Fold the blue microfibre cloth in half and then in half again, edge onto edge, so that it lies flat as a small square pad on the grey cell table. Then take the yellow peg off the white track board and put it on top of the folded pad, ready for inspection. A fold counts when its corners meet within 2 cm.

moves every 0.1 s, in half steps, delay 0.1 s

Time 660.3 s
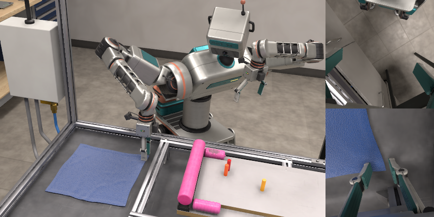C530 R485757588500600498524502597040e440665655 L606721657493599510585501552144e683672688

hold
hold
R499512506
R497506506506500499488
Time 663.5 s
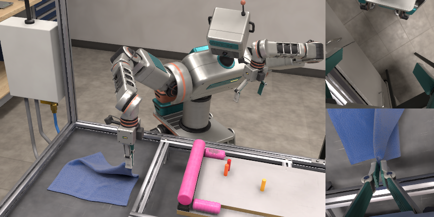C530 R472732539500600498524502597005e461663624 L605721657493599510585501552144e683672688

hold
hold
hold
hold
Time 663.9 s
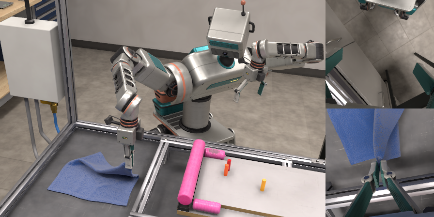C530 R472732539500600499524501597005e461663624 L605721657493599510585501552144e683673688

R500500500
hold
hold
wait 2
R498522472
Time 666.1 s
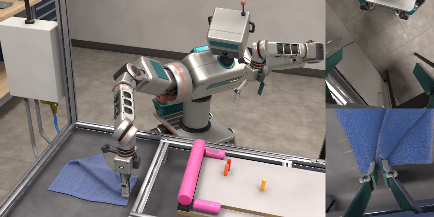C530 R469753525500600498524502597019e465676610 L605721657493599510585501552144e683673688

R492496473
R491494463
R489486459
R491474465
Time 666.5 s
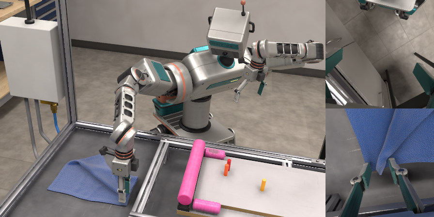C530 R468753520500600498524502597040e469678606 L605721657493599510585501552144e683673688

R494452483500502500500
R495440507500506500507
R486448544502518502500
R474466578506530503513e436452567
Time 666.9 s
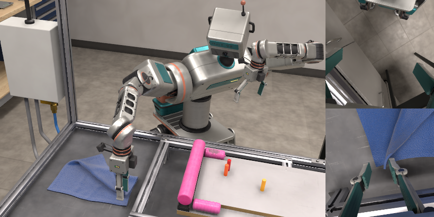C530 R467745518500600498526502597043e475679603 L605721657493599510585501552144e683673688

R463480602508540503500e420452583
R460486612508544503506
R459490616511544505500
R459492618511544505506
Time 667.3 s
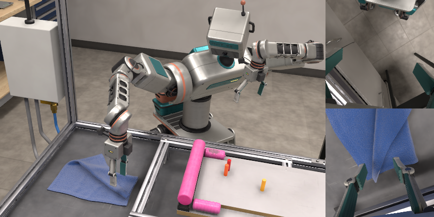C530 R461741534498600501547500588059e463671615 L605721657493599510585501552144e684673688

R459494618511546505500
R459498620511546507503
R462502622511546507500
R462506622511546509500
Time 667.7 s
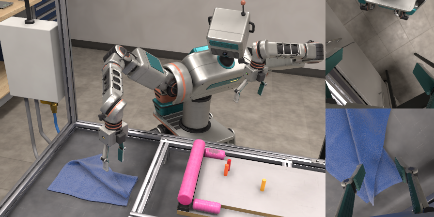C530 R454740554496600507568498573068e452665631 L605721657493599510585501552144e683673687

R461510620511546509500
R461512620511544509500e479476583
R465514616509542509500
R469514605509540509500
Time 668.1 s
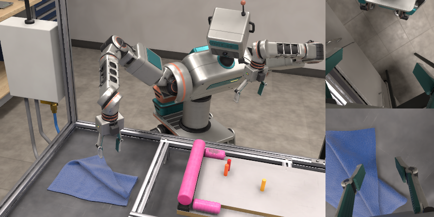C530 R448742575494599513585498552068e447660647 L605721657493599510585501552144e683673687

R479510571507528505500
R489506538
hold
R498500502502502502500
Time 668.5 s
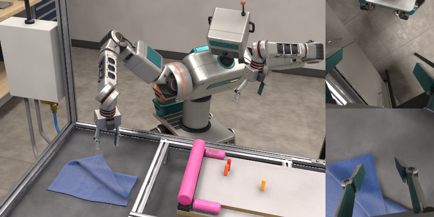C530 R444743586494598516592500539068e446657657 L605721657493599510585501552144e683673688

hold
hold
hold
R474516503500490500477
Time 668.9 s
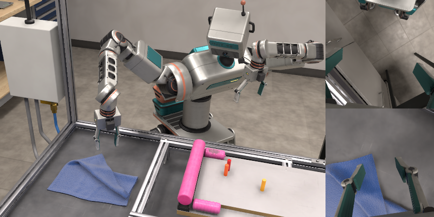C530 R444743586493598517592500538068e446657657 L605721657493599510585501552144e683673688

R453532508500484500472
R449554509500482500500
R465564507500488500500
R482560504
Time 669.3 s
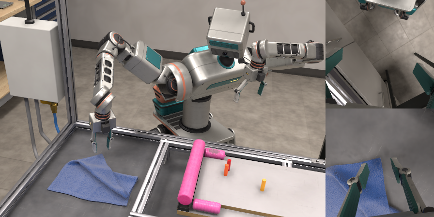C530 R438749587492598516589500546041e444659657 L605721657493599510585501552144e684673688

R492548501
R498528500
R500512500500500500490
R498508498
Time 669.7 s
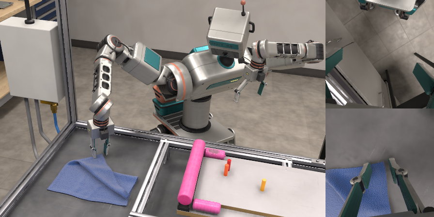C530 R436756588491598516588500547040e442662656 L605721657493599510585501552144e683673688

R492508497502500500480
R491508495
R489506495500500498490e494510497
R487506496e492510497
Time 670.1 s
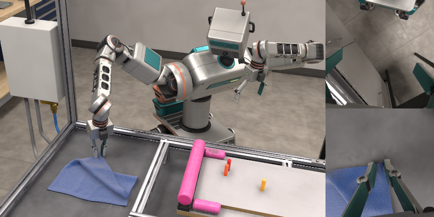C530 R435756587491598516588501547016e442663655 L605721657493599510585501552144e683673687

R489504495500500498495e494510497
R489504495502500500495
R489504495
R491504495
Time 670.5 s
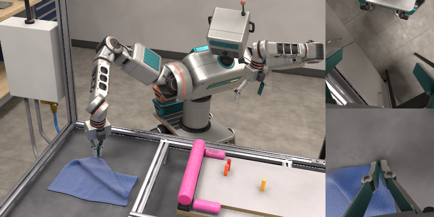C530 R433756586492598516588500547005e441664655 L605721657493599510585501552144e683673688

R494500497500498500500
R495476495496490503490
R493450491495480507500
R483426478493472509500
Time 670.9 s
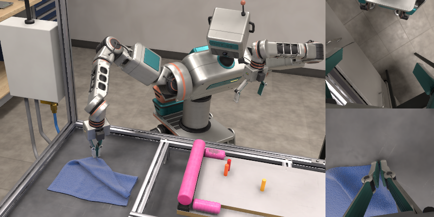C530 R432755585491598515587501550005e441664655 L605721657493599510585501552144e683673688

R474416467493468509500
R459418447493466511500
R446424430493466511500
R437436418494464513500
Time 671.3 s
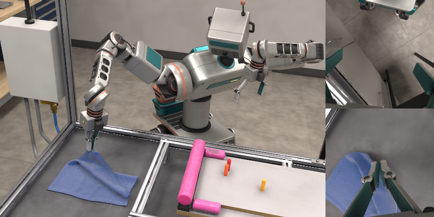C530 R427741579483598509576507565005e445659656 L605721657493599510585501552144e683673688

R430450410494464513500e509516444
R425470405494464515500
R422484401494466515500
R422502399496466515500
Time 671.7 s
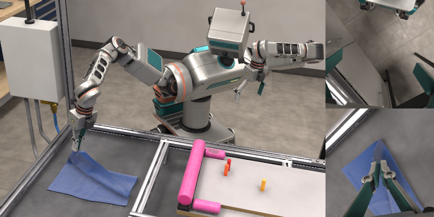C530 R415733563476597502560514579004e448660646 L605721657493599510585501552144e683673688

R427516405496466515500
R447518434498476512500
R471512465497486508500
hold
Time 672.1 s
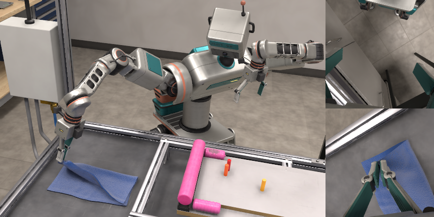C530 R404735549469595497545518587004e449668633 L605721657493599510585501552144e684673688

hold
hold
hold
hold
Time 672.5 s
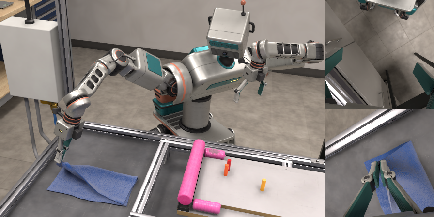C530 R404735549468595495544519588004e449669632 L605721657493599510585501552144e683673688

hold
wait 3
R486522484499486506500
R472544469500474512500
R465568460500466514500
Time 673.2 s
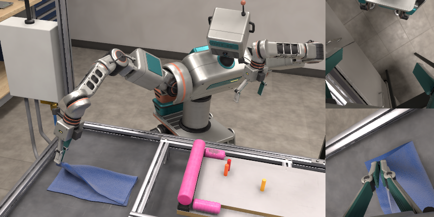C530 R403736547467594494540520589004e448669632 L605721657493599510585501552144e683673688

R469574462500468516500
R478572471500470514500
R489562481500476512500
R495542491499484508500
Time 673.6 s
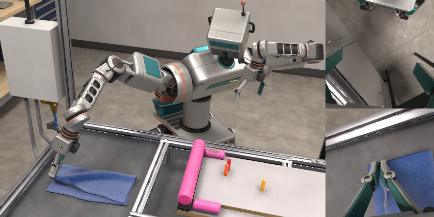C530 R398748542461591488522522595004e446676630 L605721657493599510585501552144e683673688

hold
R500504500
R500500500500498500500
hold
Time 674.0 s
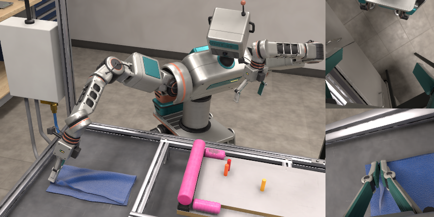C530 R397752541459590486516523596004e444678631 L605721657493599510585501552144e683673688

hold
hold
R499498494500500500515
R496498488500500500535
R496496482
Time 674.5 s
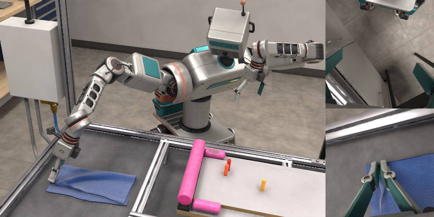C530 R397752540459590486516523596008e444678630 L605721657493599510585501552144e683673688

R495496480
R492494471
R489492463
R489482459
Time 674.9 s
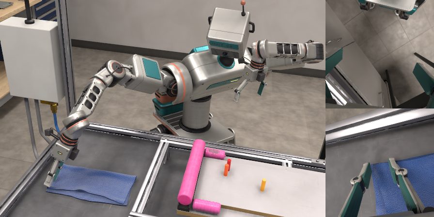C530 R396751536459590486516522596040e446680627 L605721657493599510585501552144e683673688

R491470465
R503450479502496500500
R519440493506490499505
R540452499512478498500
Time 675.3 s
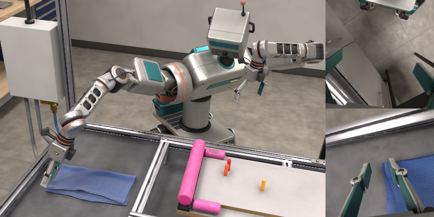C530 R395746531460591486515521597040e450683620 L605721657493599510585501552144e683673688

R558470498516468498509
R570488497520460495500
R574492496522458495503e512482500
R576492498521458493500e512484498
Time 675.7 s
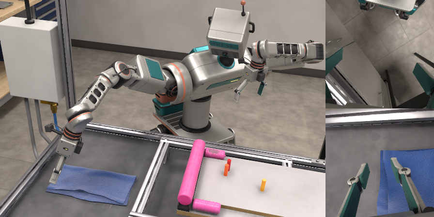C530 R405740531464592488497512599051e453678620 L605721657493599510585500552144e683673687

R578492498521456493504e514484500
R578494498519456493500
R578496498517456494504
R578498498517456492500
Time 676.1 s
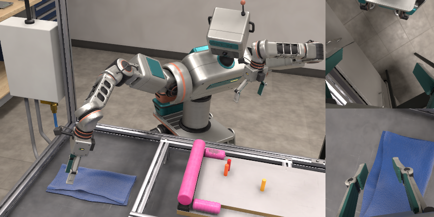C530 R418739530469595490471501596059e455675619 L605721657493599510585500552144e683673688

R578498498517456492504
R580500498515454490500
R580502498515454490504
R580504498513454490500
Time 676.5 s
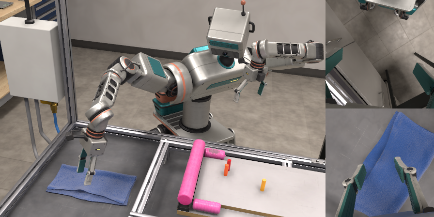C530 R432739530476597492447494585067e458672619 L605721657493599510585501552144e683673688

R580504498511454491500
R581506501509454489500
R581508503509454489500
R581510505509454489500
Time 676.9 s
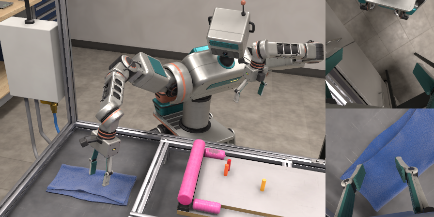C530 R446740530483598493426492566068e459671619 L605721657493599510585501552144e683673688

R583512505507452489500
R583512505507452489500
R583514505504454487500
R581512505502454488500
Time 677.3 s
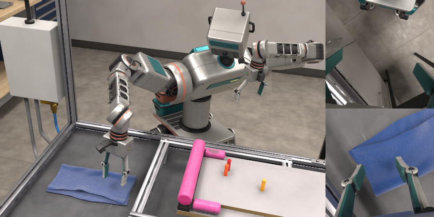C530 R460742531491599494410495543068e460670619 L605721657493599510585501552144e683673688

R577514506502456488500e490512501
R553508503501468492500
hold
R508502501
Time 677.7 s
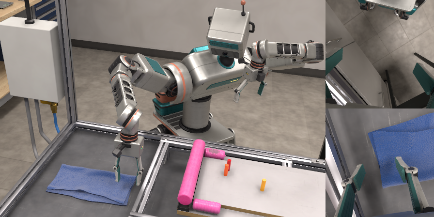C530 R471743532498600494402499521068e459671619 L605721657493599510585501552144e683673688

hold
hold
hold
R489520506500500500482
R479540513500500500480
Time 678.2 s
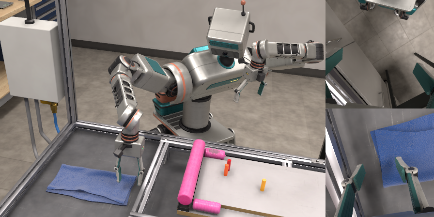C530 R472744532499600494402500520068e459671619 L605721657493599510585501552144e683673688

R478560513
R485562508
R494552503
R498540502
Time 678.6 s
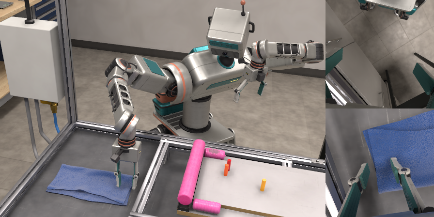C530 R469752533499600494402500520048e455675620 L605721657493599510585501552144e684673688

R498524502
R498512502500500500488
R494512503
R490510503502500498476
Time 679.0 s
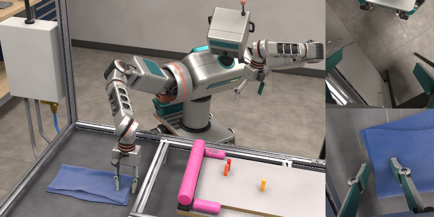C530 R469756534498600493402500519048e454677619 L605721657493599510585501552144e683673688

R486510504
R484510502500500498490
R482510504500500498490
R484508504500500498492
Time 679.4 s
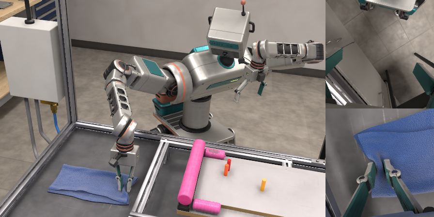C530 R467756534498600494402500519015e453677620 L605721657493599510585501552144e684673687

R482508504500500500493
R482508504500500500495
R486508502500500500495
R490504501
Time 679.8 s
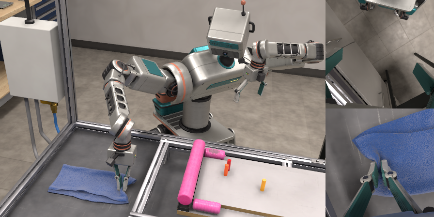C530 R465756535499600493402500519008e452677621 L605721657493599510585501552144e684673687

R492482501
R490456501
R484430502
R478412505
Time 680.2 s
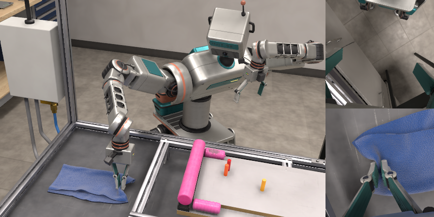C530 R463754535499600493402500519008e452676622 L605721657493599510585501552144e684673687

R465408509
R451408510
R431412513
R417416517
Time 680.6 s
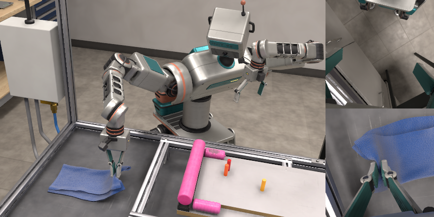C530 R458738536499600493402501519008e453670625 L605721657493599510585501552144e683673688

R402438521
R392460520
R386492521
R390514521
